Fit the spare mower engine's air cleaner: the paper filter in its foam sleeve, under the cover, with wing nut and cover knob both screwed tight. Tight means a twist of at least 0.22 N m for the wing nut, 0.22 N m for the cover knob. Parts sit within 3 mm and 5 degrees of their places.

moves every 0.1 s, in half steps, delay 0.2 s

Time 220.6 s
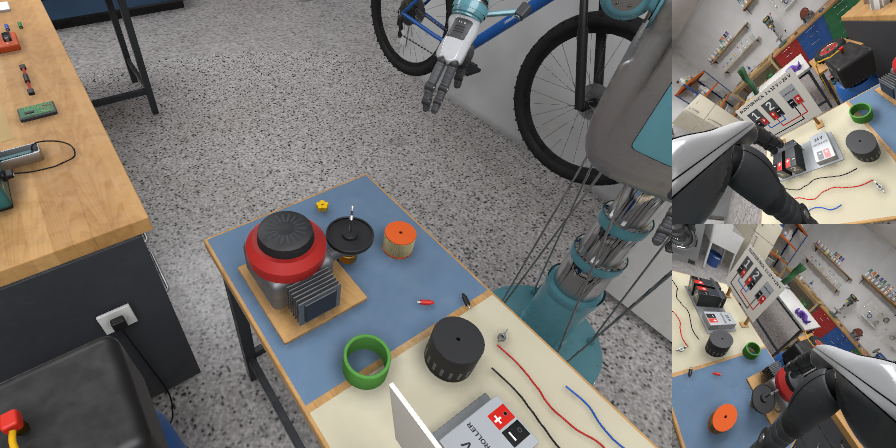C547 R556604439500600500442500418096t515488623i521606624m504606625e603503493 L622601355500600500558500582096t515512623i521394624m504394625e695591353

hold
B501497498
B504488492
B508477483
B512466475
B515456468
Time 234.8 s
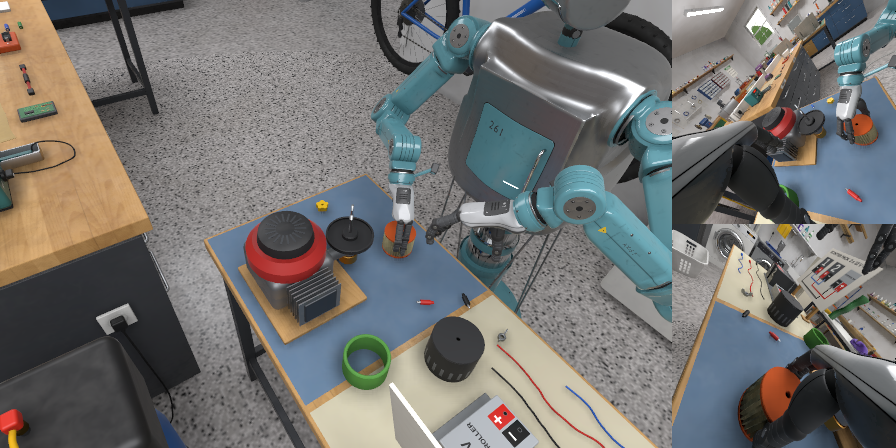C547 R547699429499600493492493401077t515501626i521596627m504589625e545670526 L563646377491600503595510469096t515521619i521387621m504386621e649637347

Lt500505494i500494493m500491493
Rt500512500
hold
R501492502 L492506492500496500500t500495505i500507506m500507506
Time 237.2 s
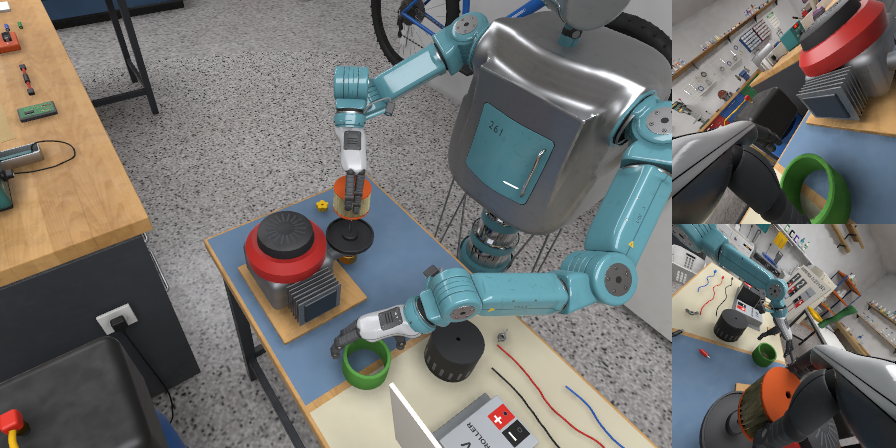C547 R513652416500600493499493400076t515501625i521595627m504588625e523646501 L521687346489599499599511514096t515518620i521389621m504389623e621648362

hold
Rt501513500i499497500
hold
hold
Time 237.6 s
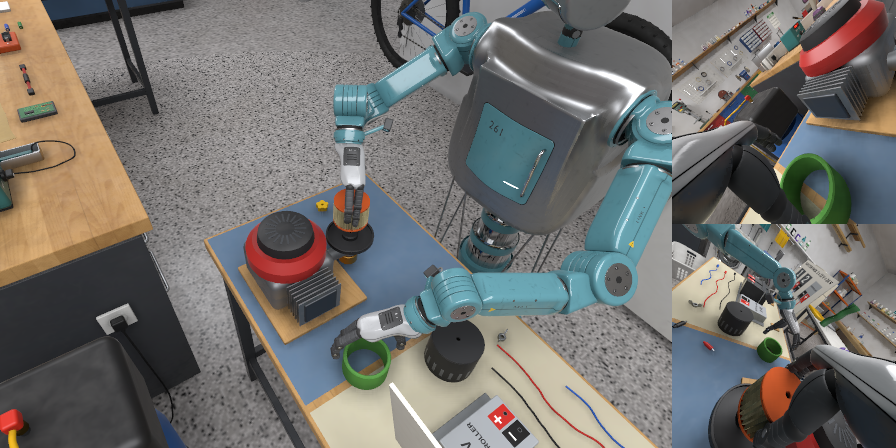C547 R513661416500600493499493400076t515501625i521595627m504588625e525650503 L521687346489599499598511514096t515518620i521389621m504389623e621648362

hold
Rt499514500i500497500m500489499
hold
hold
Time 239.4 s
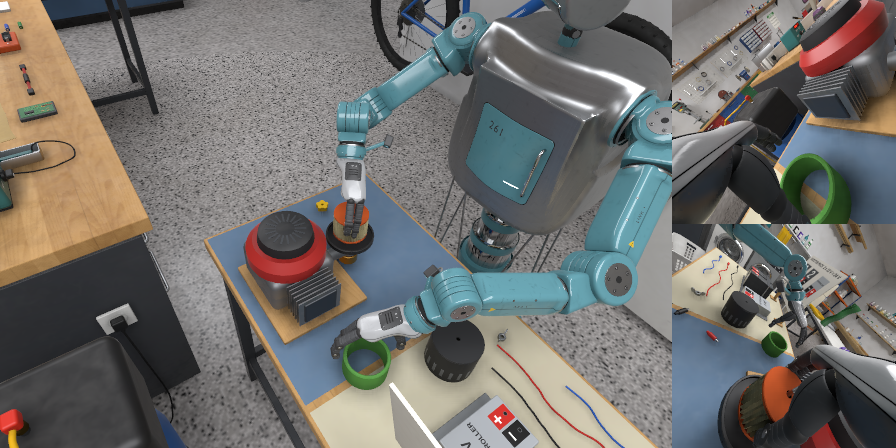C547 R514671416496600492499492400074t515502624i521592627m504588625e528655507 L521687346489599499598511514096t515518620i521389621m504389623e621648362

R500510500
hold
hold
hold
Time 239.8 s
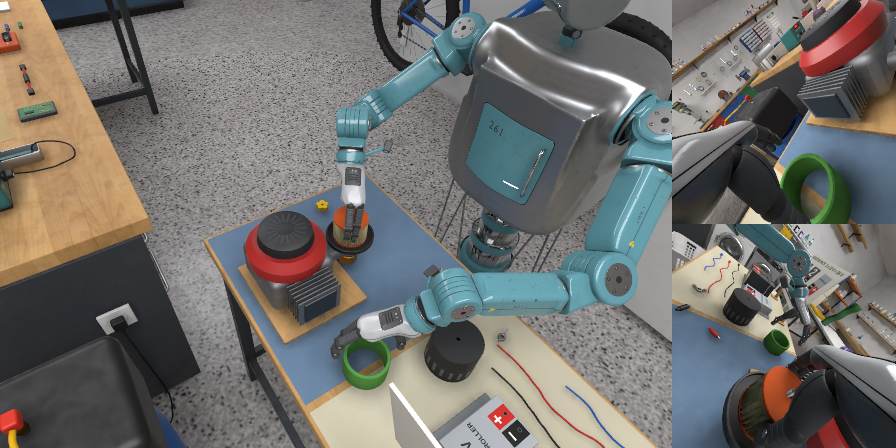C547 R514674416496600492499492400075t515501625i521593627m504588626e529656507 L521687346489599499598511514096t515518620i521389621m504389623e621648362

Rt499507501i500500501m500494500
R498500500t500499500i500499500m500499500
Ri500501500m500501500
R500500500t500499500m500502500
R500500500t500499500i500503500m500502500
Rt500498500i500503500m500503500
Rt500492500i500508499m500512500
Rt500491499i500510497m500513500
Ri500508497
hold
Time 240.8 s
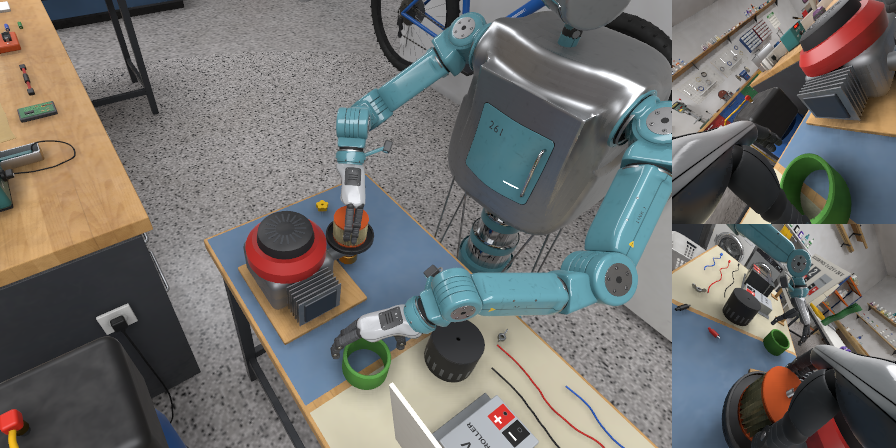C547 R514674416496600492499492400085t515496625i521598627m504594626e529656507 L521687346489599499598511514096t515518620i521389621m504389623e621648362

Ri500504499
R500486500 L502508500
R502462500i500502499 L504524501
R500434510t500508501i500494501m500495500 L504538501
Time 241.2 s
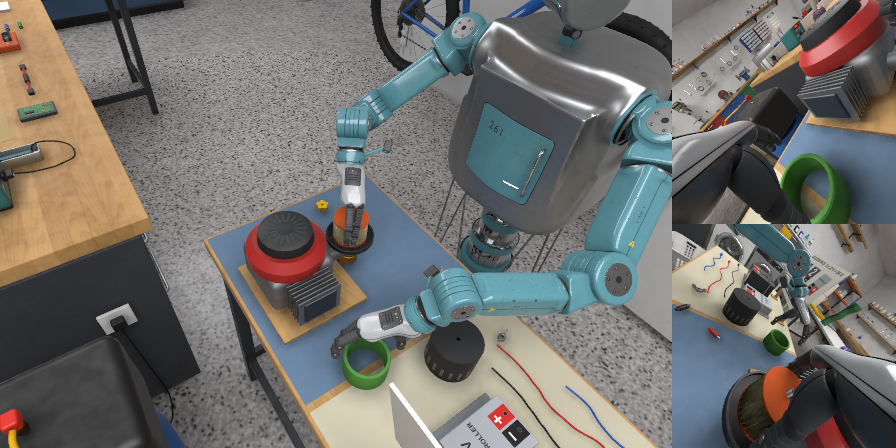C547 R514674416496600492499492400096t515490623i521603625m504604626e529656507 L521687346489599499598511514096t515518620i521389621m504389623e621648362

R496416524500500498500i500492501m500490500 L501546502
R485416546500502498500t500507501i500493501m500489500 L501546502
R473432568499502498500t499505500i500495500m500496500 L502542500
R465450586499502498500t499504500i500496500m500497500e486486556 L502532499t500494503i500504503m500505503
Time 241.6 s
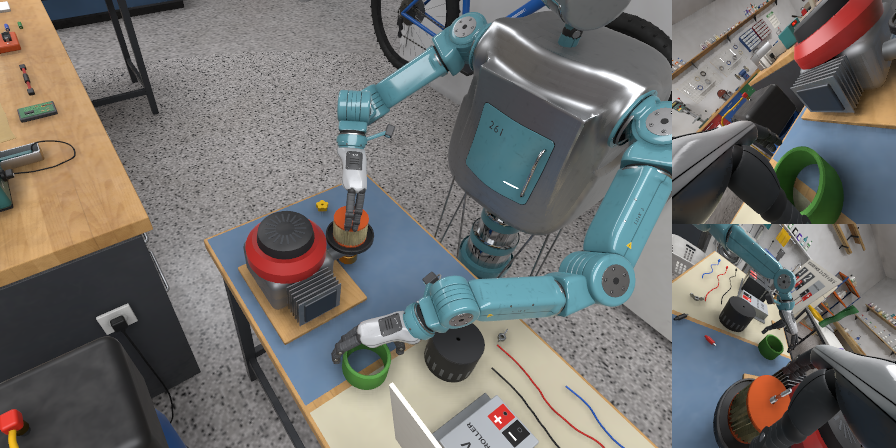C547 R513659419496600492499492400086t516497624i521598626m504597626e524650508 L522695346489599499599511514096t515518620i521389621m504389623e621651364

R464462598499502498500t500501500i500499500m500500499 L502518500
R463468602t500504500i500498500m500497499 L500506502i500505503m500506502
R463474602500502498500t500501500m500499500 Lt500499500i500501500m500506500
R466476601500502498500t500504500m500499500 Li500501500m500505500
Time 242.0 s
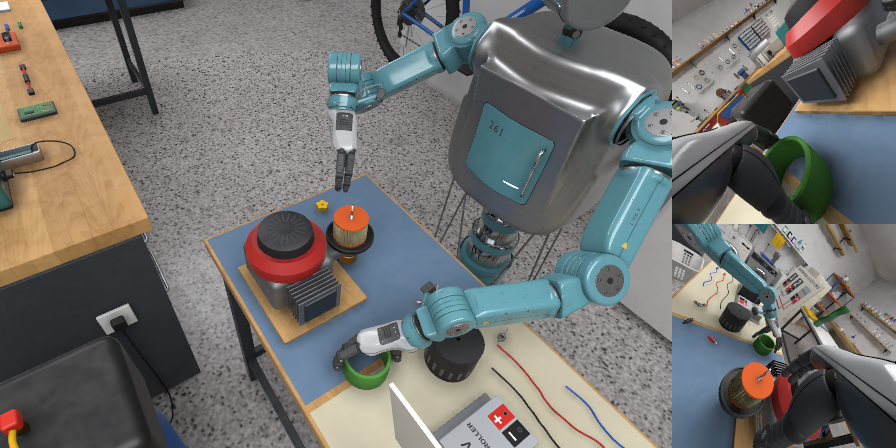C547 R507649437497600491497491400079t515500625i521594626m504593625e522647522 L522701346489599499598511514096t515514622i521391623m504393625e621652365

R467478603500502498500t500499500m500501501 L500502500500500498500m500505500
R467480605500502498500 Lm500506500
R466486607499502498500 Lt500499500
R470498591499502498500 Lm500505500
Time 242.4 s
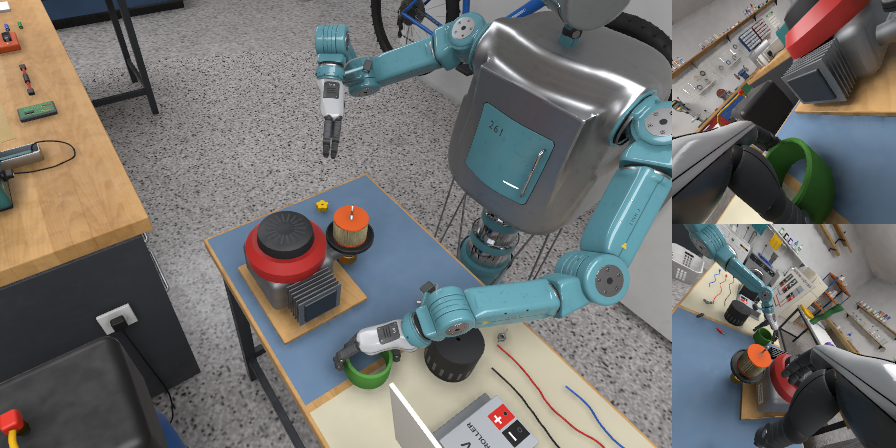C547 R500644459498599490495490401075t515502625i521593626m504592625e524643539 L522700346489599499598511514096t515515622i521393624m504399625e621652365

R481516563500502498500 Lm500505500
R490522535 Lt500501500m500505500
R497514514 Lt500497501i500503501m500501500
Lt500490502i500507502m500502500
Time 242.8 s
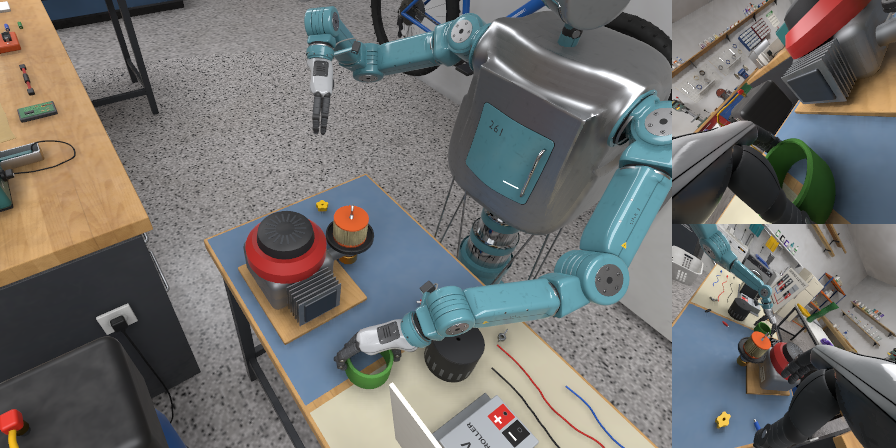C547 R495645475499599489494489401077t515501625i521593626m504593626e529642550 L522700346489599499598511514096t515514622i521393624m504404625e621652365

Lt500483504i500510503m500504500
Lt500485503i500511503m500505500
Lm500506500
hold
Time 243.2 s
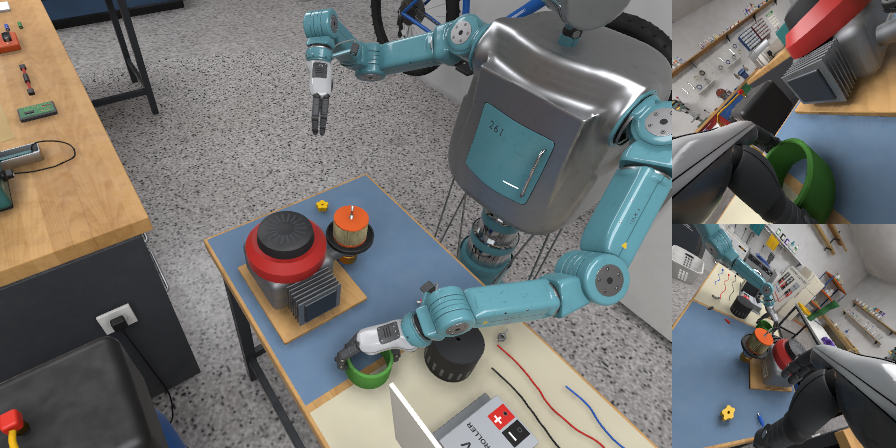C547 R495646476499599490494489401077t515501625i521593626m504593626e529642550 L522700346489599499598511514096t515511623i521395624m504405625e621652365

L500502498
L500490500
L500472502
L498440501500504500500
L498416501500508500500
L499402504500512500500
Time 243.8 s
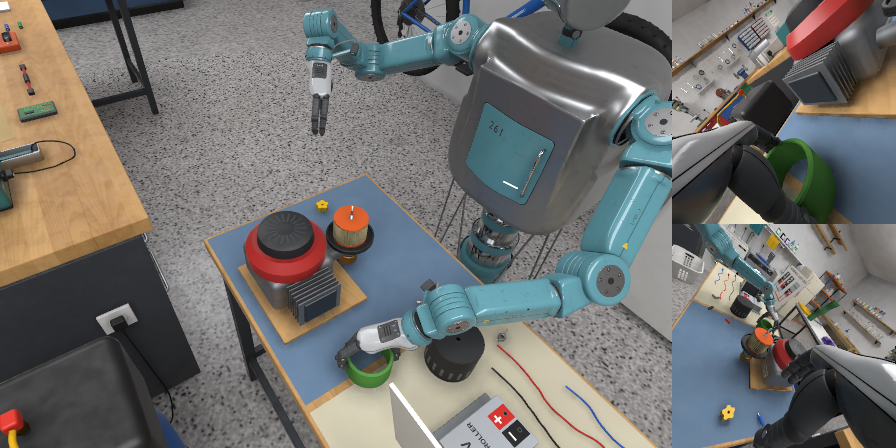C547 R495646476499599490494490401077t515501625i521593626m504593626e529642550 L522697347490599499599510513096t515510623i521395624m504404625e621650364

L499398514500514500500e496458474
Re501506494 L495408538500514500500
L491420564500514498500
L488430585500516498500
